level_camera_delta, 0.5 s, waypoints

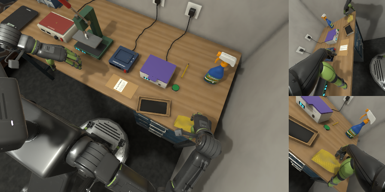R 238 708 129, 0 100 1, 32 -1 95, 73, tips 10 -15 121, 21 78 125, 5 67 108, -10 41 66, -22 39 59. L -365 576 378, 2 100 1, -99 2 -11, 96, tips 15 12 123, 21 -106 124, 4 -106 125, -13 -107 122, -28 -104 102. Camera 1545, 0 93 38, 100 0 0

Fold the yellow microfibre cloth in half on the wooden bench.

R510507479500499500511t500500500i499500500m500522508r500500499l500500500 L500500500500500500500
